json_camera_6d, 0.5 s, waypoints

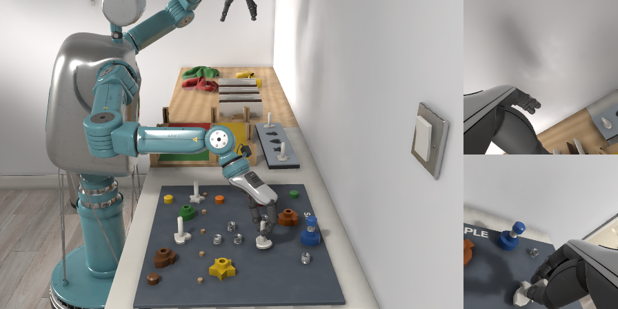R 73 168 1070, 6 93 35, 72 20 -66, 4, tips 16 37 124, 21 56 125, 4 55 125. L 24 -499 1700, 0 91 41, -97 10 -23, 96, tips 15 12 123, 21 -106 124, 4 -106 125. Base. Camera 652, 0 -91 -41
{"right": {"position": [0.073, 0.168, 1.070], "rotation": [0.687, -0.295, 0.664, 0.724, 0.201, -0.660], "gripper": 0.004, "thumb": [0.016, 0.037, 0.124], "index": [0.021, 0.056, 0.125], "middle": [0.004, 0.055, 0.125]}, "left": {"position": [0.024, -0.499, 1.700], "rotation": [0.248, 0.395, -0.884, -0.969, 0.102, -0.226], "gripper": 0.096, "thumb": [0.015, 0.012, 0.123], "index": [0.021, -0.106, 0.124], "middle": [0.004, -0.106, 0.125]}, "base": [0.000, 0.000, 0.000]}

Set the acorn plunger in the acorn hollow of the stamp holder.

{"right": {"position": [0.074, 0.097, 1.062], "rotation": [0.675, -0.302, 0.673, 0.735, 0.196, -0.649], "gripper": 0.000, "thumb": [0.016, 0.044, 0.122], "index": [0.020, 0.052, 0.124], "middle": [0.005, 0.052, 0.124]}, "left": {"position": [0.024, -0.499, 1.700], "rotation": [0.248, 0.395, -0.885, -0.969, 0.102, -0.226], "gripper": 0.096, "thumb": [0.015, 0.012, 0.123], "index": [0.021, -0.106, 0.124], "middle": [0.004, -0.106, 0.125]}, "base": [0.000, 0.000, 0.000]}
